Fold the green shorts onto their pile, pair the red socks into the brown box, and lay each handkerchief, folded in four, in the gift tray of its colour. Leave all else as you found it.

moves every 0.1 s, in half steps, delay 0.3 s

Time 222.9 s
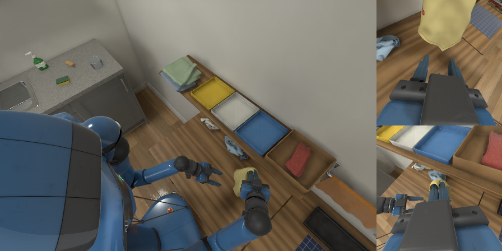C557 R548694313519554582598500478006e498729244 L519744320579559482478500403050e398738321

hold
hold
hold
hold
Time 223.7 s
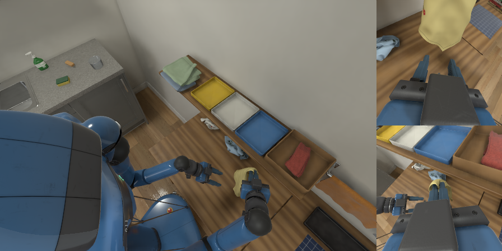C557 R548694313519554582598500478006e498729244 L519744320579559482478500403050e398738321

hold
hold
hold
hold
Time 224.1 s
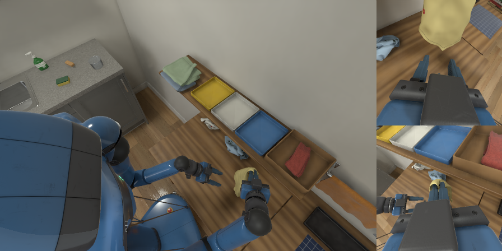C557 R548694312519554582598500478006e498729244 L519744320579559482478500403050e398738321

hold
hold
hold
hold
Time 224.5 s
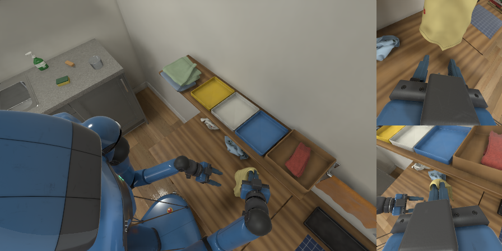C557 R548694312519554582598500478006e498729244 L519744320579559482478500403050e398738321

hold
hold
hold
hold
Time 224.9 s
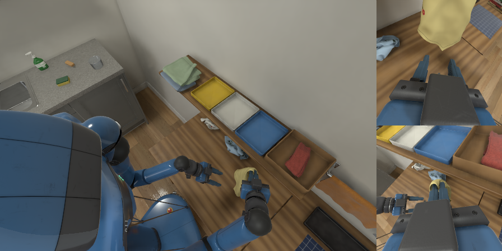C557 R548694313519554582598500478006e498729244 L519744320579559482478500403050e398738321

hold
hold
hold
hold
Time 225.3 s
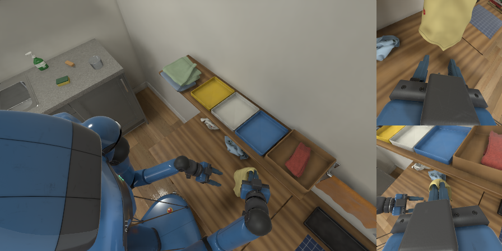C557 R548694313519554582598500478006e498729244 L519744320579559482478500403050e399738321

hold
hold
hold
hold
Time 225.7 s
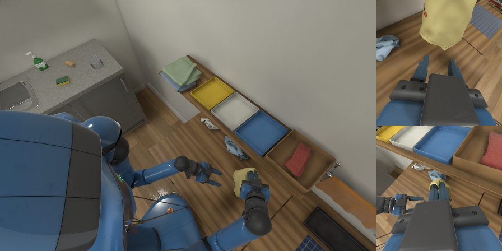C557 R548694313519554582598500478006e498729244 L519744320579559482478500403050e398738321

hold
hold
hold
hold
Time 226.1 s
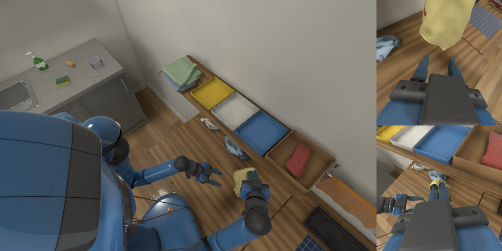C557 R548694312519554582598500478006e498729244 L519744320579559482478500403050e398738321

hold
hold
hold
hold
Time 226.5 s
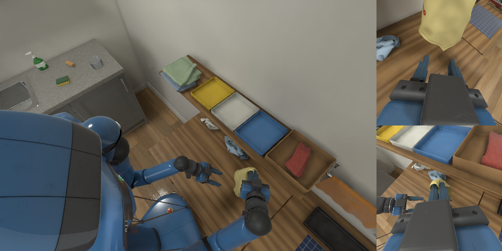C557 R548694312519554582598500478006e498729244 L519744320579559482478500403050e398738321

hold
R500500500500504500500 L498500498
R500498500500510500500
R500498502502516500500 L496500499500498498500
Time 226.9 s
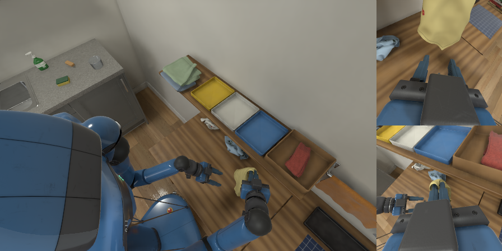C557 R548694312519554582598500478006e498729244 L519744320579559482478500403050e398738321

R499498504502520500500 L494500499500496498500
R500496502500524500500 L492500499
R500496502500526500500 L492500499498498500500
R500496502500528500500 L492502501498496500500
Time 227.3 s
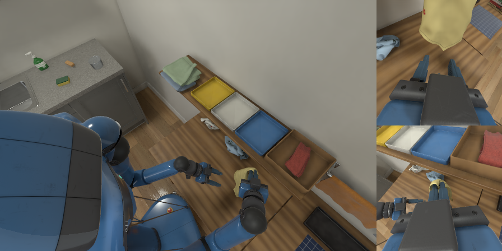C557 R548693313526553581595500469006e497730245 L518744320580558483479500402050e398738321

R500498502500528500500 L494502499
R500498502500526498500 L494502499500498500500
R502496502500526498500 L492502501500496498500
R500496500500528500500 L492502501
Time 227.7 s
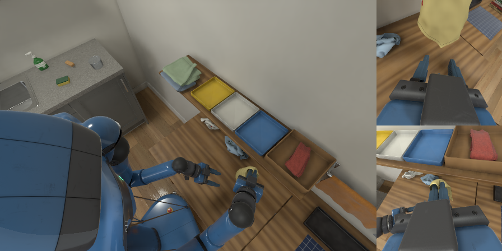C557 R548693313542553574587500451006e493731247 L517744320580558484481500402050e395737321

R498496500500526500500 L494500499500498500500
R500498502500526500500 L496502499500496500500
R500498502500526500500 L496502501
R500498500500528500500 L494502501500498500500
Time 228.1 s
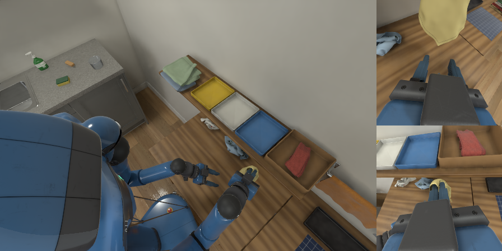C557 R548692313556553564575500434006e488732250 L515745320581557486483500401050e392737321

R498496500500528500500 L494500499500498498500
R496496499500526500500 L494500499500496498500
R496498499500526500500 L494502501
R498500500500526500500 L496502501500498500500
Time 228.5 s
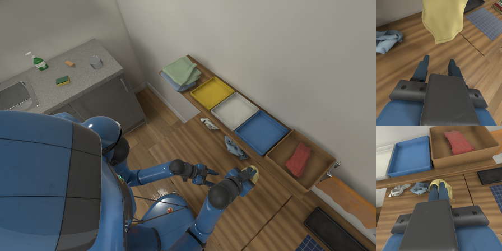C557 R548692314568553551560500420006e485731254 L514745320581557488485500401050e391736321

R498498500500526500500 L496500501500498500500
R496498497500526500500 L496500499500498500500
R494498497500526500500 L494502501500496500500
R494498499500528500500
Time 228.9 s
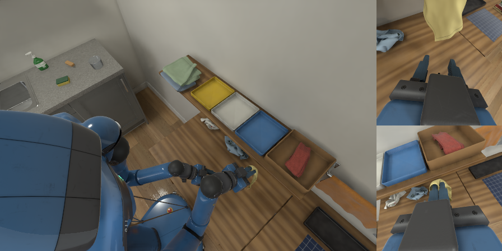C557 R548691314577553537543500410006e482730259 L513746320582556490487500401050e389736322

R496498499500528500500 L496500501500498498500
R496498499498524500500 L496500501500498498500
R496498497498522500500
R498498498500518500500 L498500500500498500500
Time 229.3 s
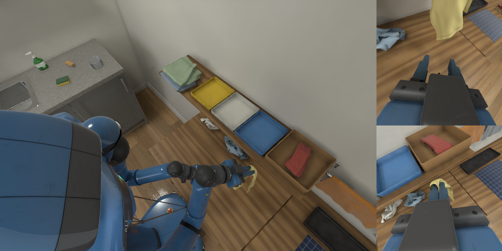C557 R547691313583553520523501403006e480729264 L512746321582556491490500401050e387735322

R498498500500512500500
hold
hold
hold
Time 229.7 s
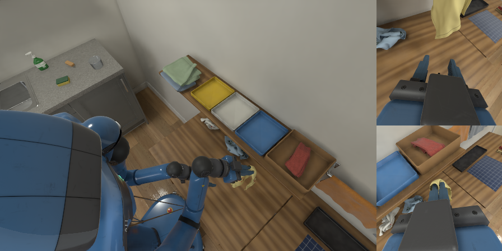C557 R546691313585553507508500400006e479727268 L512746321583556493491500400050e386735322

hold
hold
R500500500
hold
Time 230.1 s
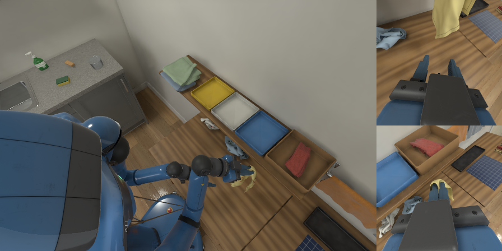C557 R546691313585553506507500400006e479726269 L512746321583556493491500400050e386735322

hold
hold
hold
hold
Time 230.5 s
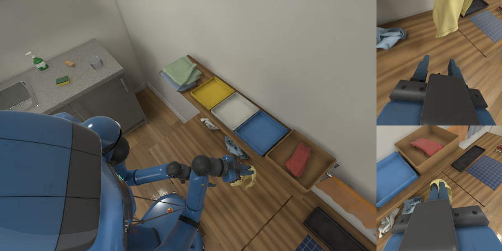C557 R546691313585553506507500400006e479726269 L512746321583556493491500400050e386735322

hold
hold
hold
hold
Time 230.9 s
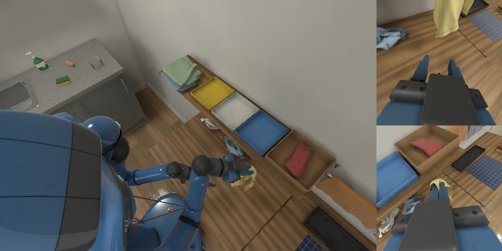C557 R546691313585553506507500400006e479726269 L512746321583556493491500400050e386735322

hold
hold
hold
hold
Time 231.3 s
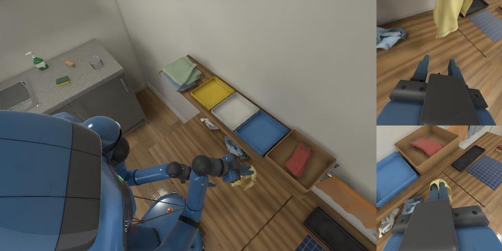C557 R546691313585553506507500400006e479726269 L512746321583556493491500400050e386735322

hold
hold
hold
hold
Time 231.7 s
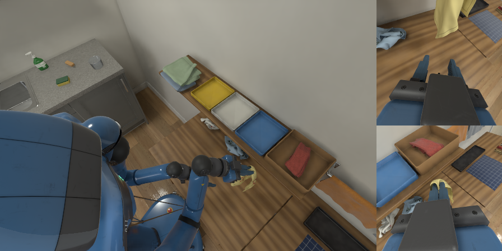C557 R546691313585553506507500400006e479726269 L512746321583556493491500400050e386735322

hold
hold
hold
hold
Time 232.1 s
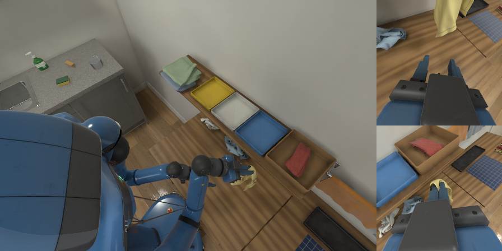C557 R546691313585553506507500400006e479726269 L512746321583556493491500400050e386735322

hold
hold
hold
hold
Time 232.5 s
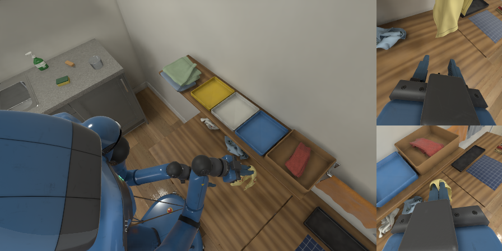C557 R546691313585553506507500400006e479726269 L512746321583556493491500400050e386735322

hold
hold
hold
hold
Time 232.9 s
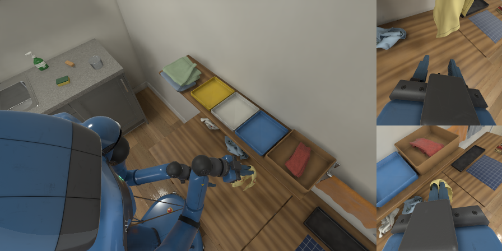C557 R546691313585553506507500400006e479726269 L512746321583556493491500400050e386735322

hold
hold
hold
hold
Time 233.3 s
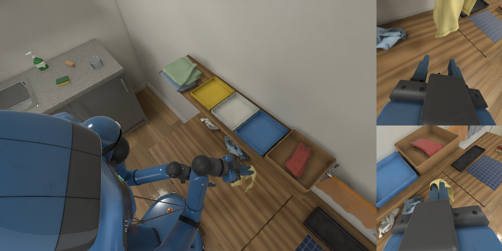C557 R546691313585553506507500400006e479726269 L512746321583556493491500400050e386735322

hold
hold
hold
hold
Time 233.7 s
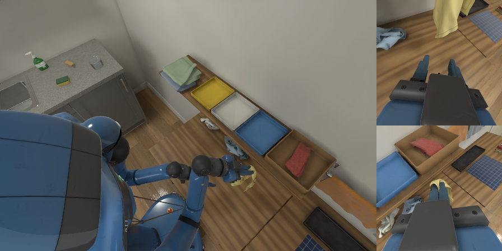C557 R546691313585553506507500400006e479726269 L512746321583556493491500400050e386735322

hold
hold
hold
hold
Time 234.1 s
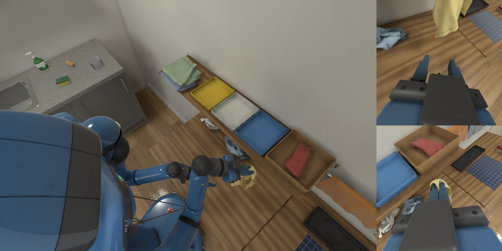C557 R546691313585553506507500400006e479726269 L512746321583556493491500400050e386735322

hold
hold
hold
hold
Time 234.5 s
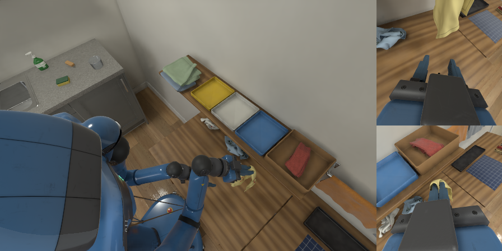C557 R546691313585553506507500400006e479726269 L512746321583556493491500400050e386735322

hold
hold
hold
hold
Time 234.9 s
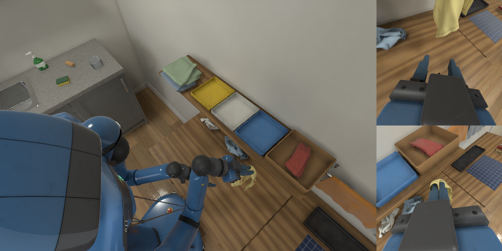C557 R546691313585553506507500400006e479726269 L512746321583556493491500400050e386735322

hold
hold
hold
hold
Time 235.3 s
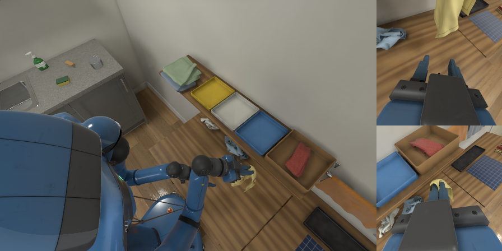C557 R546691313585553506507500400006e479726269 L512746321583556493491500400050e386735322

hold
hold
hold
hold
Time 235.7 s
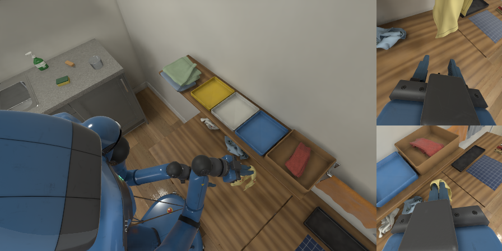C557 R546691313585553506507500400006e479726269 L512746321583556493491500400050e386735322

hold
hold
hold
hold
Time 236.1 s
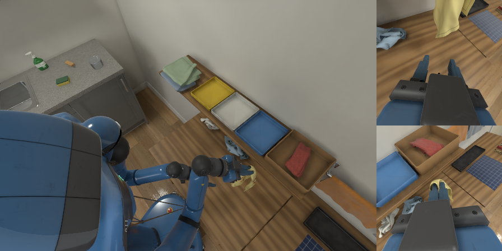C557 R546691313585553506507500400006e479726269 L512746321583556493491500400050e386735322

hold
hold
hold
hold
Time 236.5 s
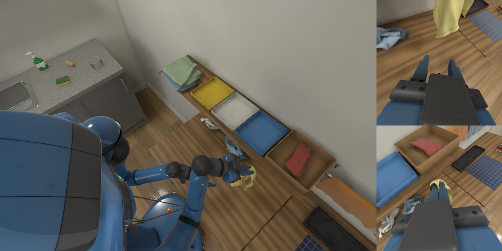C557 R546691313585553506507500400006e479726269 L512746321583556493491500400050e386735322

hold
hold
hold
hold
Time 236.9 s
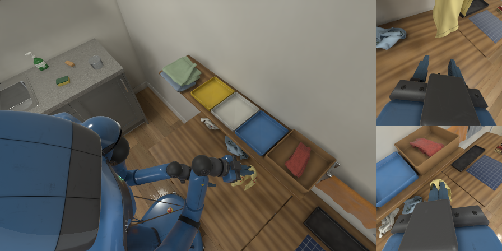C557 R546691313585553506507500400006e479726269 L512746321583556493491500400050e386735322

hold
hold
hold
hold
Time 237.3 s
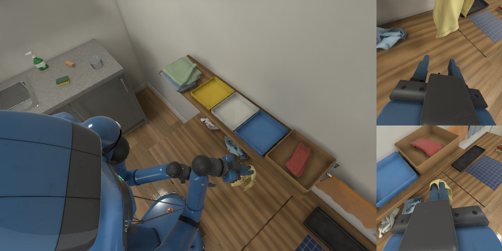C557 R546691313585553506507500400006e479726269 L512746321583556493491500400050e386735322

hold
hold
hold
hold
